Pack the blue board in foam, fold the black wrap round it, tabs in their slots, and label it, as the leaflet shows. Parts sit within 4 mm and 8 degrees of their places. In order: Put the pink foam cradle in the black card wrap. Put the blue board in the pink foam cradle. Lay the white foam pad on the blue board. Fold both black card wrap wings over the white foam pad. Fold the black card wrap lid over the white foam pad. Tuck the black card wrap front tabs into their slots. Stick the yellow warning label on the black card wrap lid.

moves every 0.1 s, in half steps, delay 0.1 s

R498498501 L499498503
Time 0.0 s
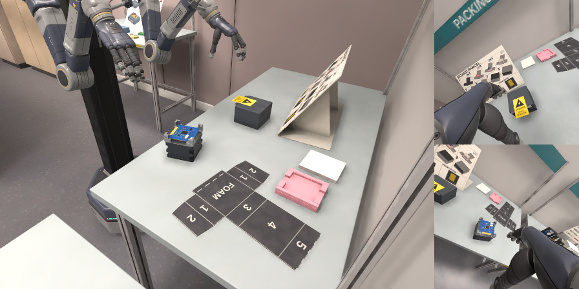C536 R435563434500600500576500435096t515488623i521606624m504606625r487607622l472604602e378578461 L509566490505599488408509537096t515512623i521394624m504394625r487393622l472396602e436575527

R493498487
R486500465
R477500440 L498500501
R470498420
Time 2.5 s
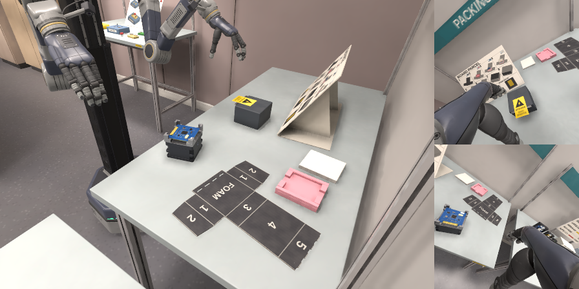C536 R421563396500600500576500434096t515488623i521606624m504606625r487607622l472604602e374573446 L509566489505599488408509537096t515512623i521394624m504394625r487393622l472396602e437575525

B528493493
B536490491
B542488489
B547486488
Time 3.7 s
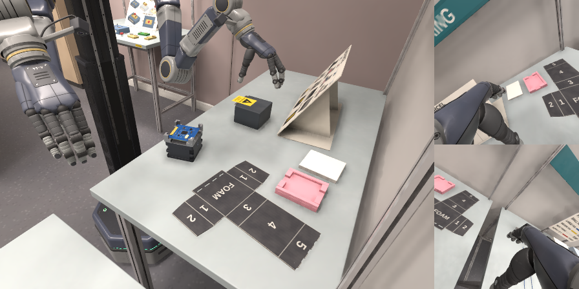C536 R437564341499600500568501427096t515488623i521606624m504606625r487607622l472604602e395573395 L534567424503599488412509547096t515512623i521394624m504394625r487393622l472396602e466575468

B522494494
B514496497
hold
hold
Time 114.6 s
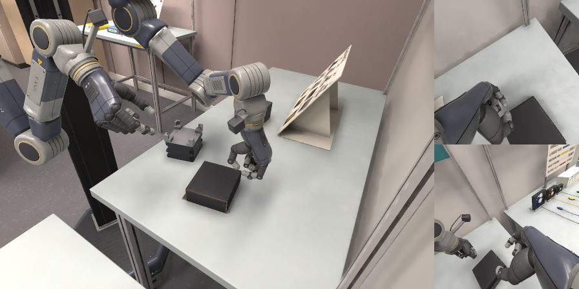C536 R466565365571566525515521403028t515517625i515577626m506543574r490540566l479539560e387594383 L517603370456588516417453530002t518466606i519441608m507457575r490459566l478461559e492576439

B484483539
B480477551
B476472561
B473469567
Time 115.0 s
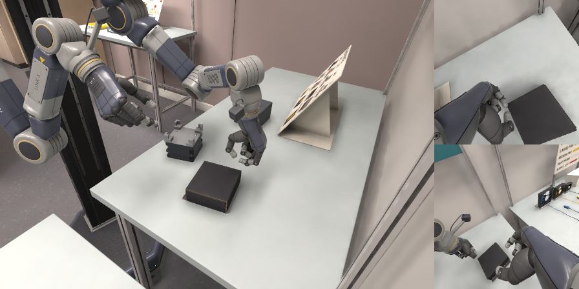C536 R464564377568566534527520406028t515517625i515577626m506543574r490540566l479539560e383595386 L514603389454588510414453519002t518466606i519441608m507457575r490459566l478461559e479576456

B473469569
B474470566
B477473559
B480478549
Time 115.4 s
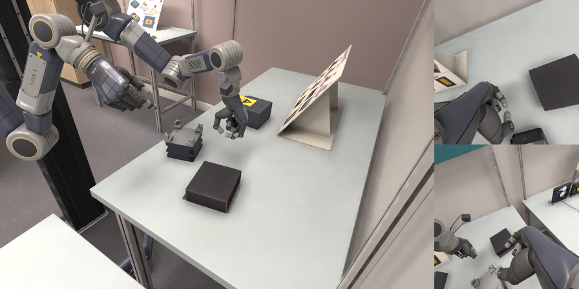C536 R458564396559566547545520413028t515517625i515577626m506543574r490540566l479539560e378595388 L504603417453588500412453501002t518466606i519441608m507457575r490459566l478461559e458576475

B486485536
B492491520
hold
hold
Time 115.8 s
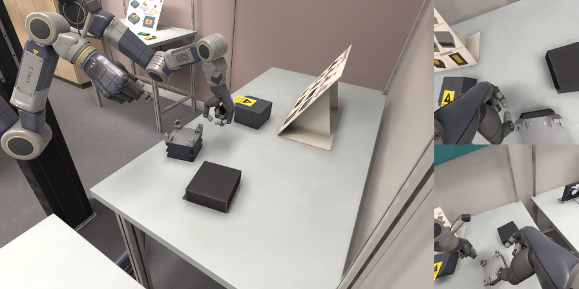C536 R454564404555565552553520418028t515517625i515577626m506543574r490540566l479539560e375594388 L498603429453588496412453493002t518466606i519441608m507457575r490459566l478461559e449576481

hold
R494498502
hold
hold
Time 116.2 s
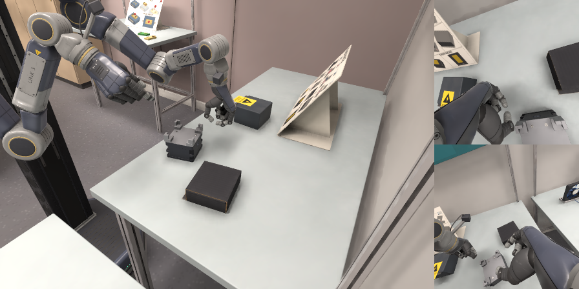C536 R454565403555566552553520418028t515517625i515577626m506543574r490540566l479539560e375595388 L499603429453588496412453493002t518466606i519441608m507457575r490459566l478461559e449576481

hold
hold
hold
hold
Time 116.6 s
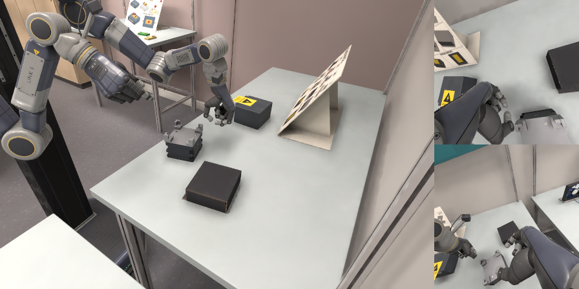C536 R454565403555566552553520418028t515517625i515577626m506543574r490540566l479539560e375595388 L499603429453588496412453493002t518466606i519441608m507457575r490459566l478461559e449576481

Lt500501501i499498501
Lt500507509i497490510
Lt500521517i496474517
Lt499536516i496465514
Lt499536508i500466504
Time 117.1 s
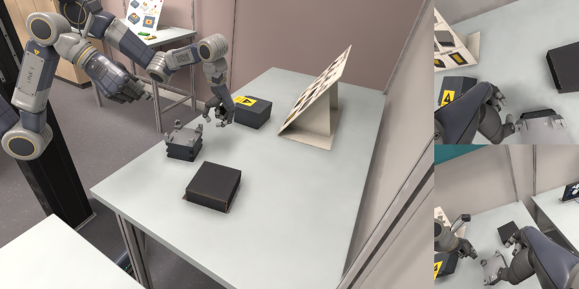C536 R454565403555566552553520418028t515517625i515577626m506543574r490540566l479539560e375595388 L499603429453588496412453493026t518480620i514421623m507457575r490459566l478461559e449576481

Lt499522501
Lt498510498
Lt498505498
Lt499503499
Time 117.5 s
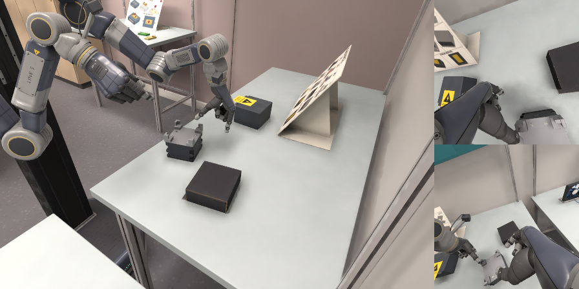C536 R454565403555566552553520418028t515517625i515577626m506543574r490540566l479539560e375595388 L499603429453588496412453493069t516510624i515395624m507457575r490459566l478461559e449576481

L497498510498502494500t500490501i500507502
L498498530495506480500t500484501i500512501
L500496547494510470500t500486501i500512501
L498494556492512467500t500489500i500509499
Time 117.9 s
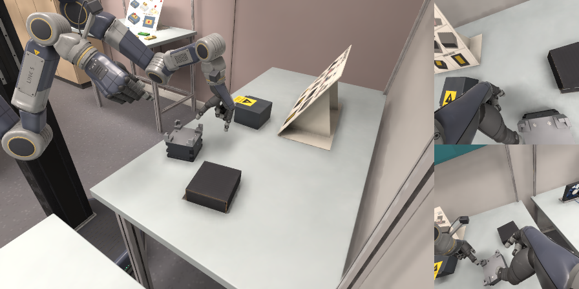C536 R454565403555566552553521418028t515517625i515577626m506543574r490540566l479539560e375595388 L499603433462592495408461497053t515499625i515405626m507457575r490459566l478461559e444581487

L498494556492512465500t500488500i500510500
L498498556492510465500t500487500i500511500
L500498555490510465500t500489500i500512500
L500498553490512465500t500492500i500511500
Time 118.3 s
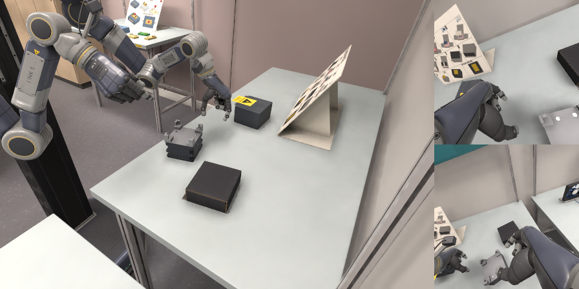C536 R454565404555566552553520418028t515517625i515577626m506543574r490540566l479539560e375595388 L500603444483598492401484506035t515487625i515417626m507457575r490459566l478461559e433589494

L497498552492512465500t500499500i500503500m500500499r500500499
L498498554492512465500i500502500m499500500r500501500e410536502
L500498553492512465500t500500499i500503500
L499498551492512465500t500493499i500509499m500500499r500500499l501500499
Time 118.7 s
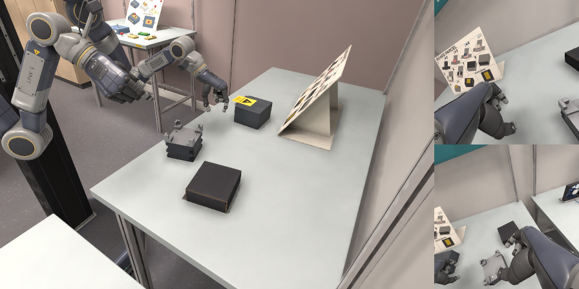C536 R454565403555566552553520418028t515517625i515577626m506543574r490540566l479539560e375595388 L502603457512598484402514516026t515482625i515425626m506457574r490460566l478461559e408599496

L499498551492510465500t500498500i500502500m501500500r500499500l501500500
L500500553492510465500t500493500i500506499m500500499r500500499
L500500553492512465500t500501500i500497500m500500501r500500501l500500501
L500500553492512465500
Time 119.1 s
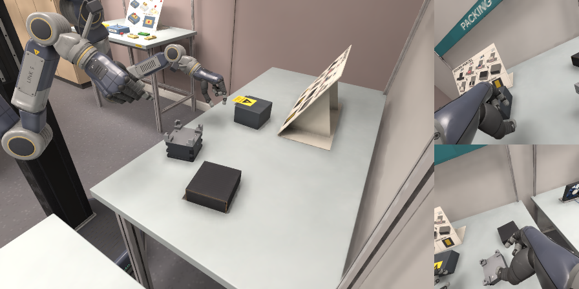C536 R454565403555566552553520418028t515517625i515577626m506543574r490540566l479539560e375595388 L503602468535590476411541522017t515476624i515431625m506457573r490460566l479461559e393604486

L500500555492512465500t500503500
L500502555492512465500e491502475
L500502555491512463500e502500487
L502500554491512463500e508500506
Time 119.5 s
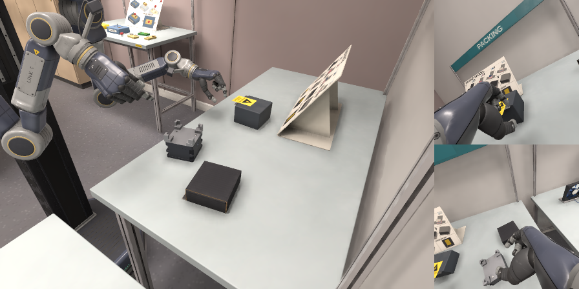C536 R454565403555566552553520418028t515517625i515577626m506543574r490540566l479539560e375594388 L505602480555576466427564525021t515478624i515428625m506457574r490460566l479461560e390604481

L502500559492512465500e517498517
L501500557492512465500
L503498552492510465500
L503498545494508470500
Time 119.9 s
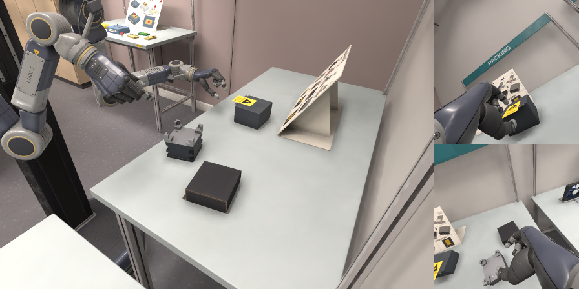C536 R454565403555566552553520418028t515517625i515577626m506543574r490540566l479539560e375594388 L506602491568560457446580526021t515478624i515427625m506457574r490460567l479461560e393604484

L500498530495506480500
hold
hold
hold
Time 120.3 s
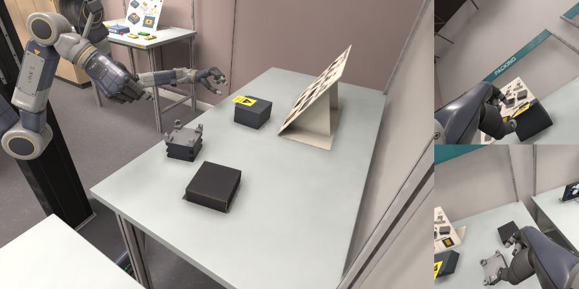C536 R454565404555566552553520418028t515517625i515577626m506543574r490540566l479539560e375595388 L507602498574547452460588525021t515478624i515427625m506457574r490460567l479461560e397603489

L497500499
hold
L505502496
L517508488
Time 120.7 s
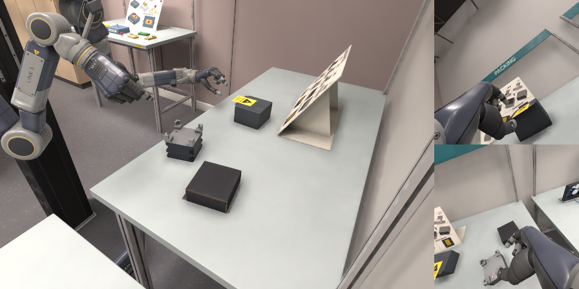C536 R454565403555566552553520418028t515517625i515577626m506543574r490540566l479539560e375595388 L507602498574547453460588525021t515478624i515427625m506457574r490460567l479461560e397603490

L529516479501502497500
L536520475
L536518475
L527510480
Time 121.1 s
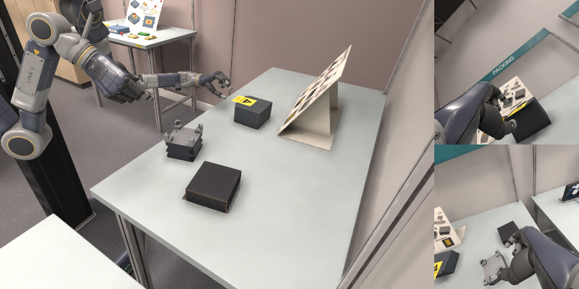C536 R454565403555566552553520418028t515517625i515577626m506543574r490540566l479539560e375595388 L514606493574547452461588526021t515478624i515427625m506457574r490460567l479461560e401602492

L522504484
L520500484
L519500487
L515500488
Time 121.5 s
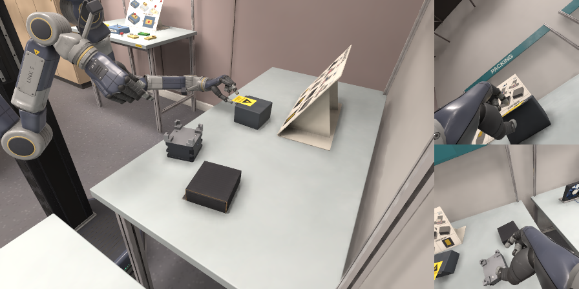C536 R454565403555566552553520418028t515517625i515577626m506543574r490540566l479539560e375595388 L520607490574547452461588526021t515478624i515427625m506457574r490460567l479461560e404601493

L510498492
hold
hold
hold
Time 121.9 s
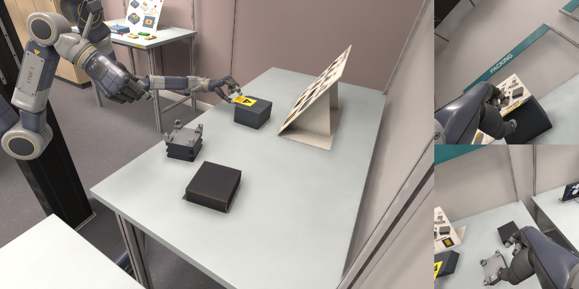C536 R454565403555566552553520418028t515517625i515577626m506543574r490540566l479539560e375595388 L522607488574547452461588526021t515478624i515427625m506457574r490460567l479461560e405601493

Lt500495500i500504500
hold
Li500504500
Lt500496500i500504500
Li500504500
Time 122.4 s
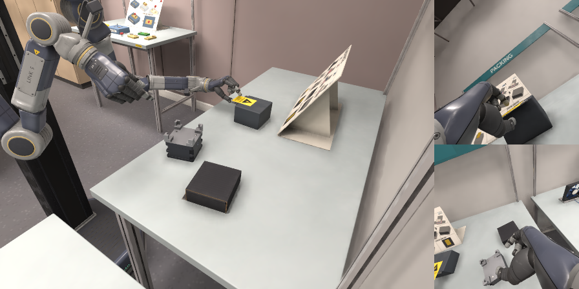C536 R454565403555566552553520418028t515517625i515577626m506543574r490540566l479539560e375595388 L522607488574547452461588526014t515474624i516431625m506457574r490460567l479461560e405601493

Lt500497500i500504500
L497498499t500497500i500504500
Lt500496500i500504500
Li500505500
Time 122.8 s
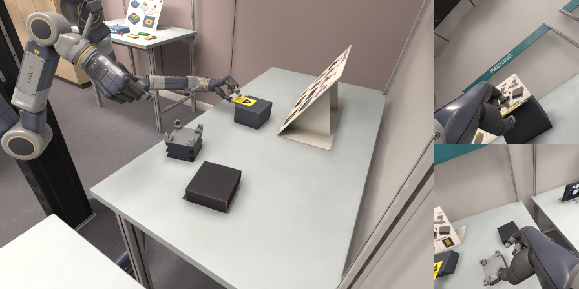C536 R454565403555566552553520418028t515517625i515577626m506543574r490540566l479539560e375595388 L522607488574547452461588526008t515470624i516436625m506457574r490460567l479461560e405601493

Lt500496500i500505500
Lt499496500i500505500
Li500505500
Lt500496500i501505500
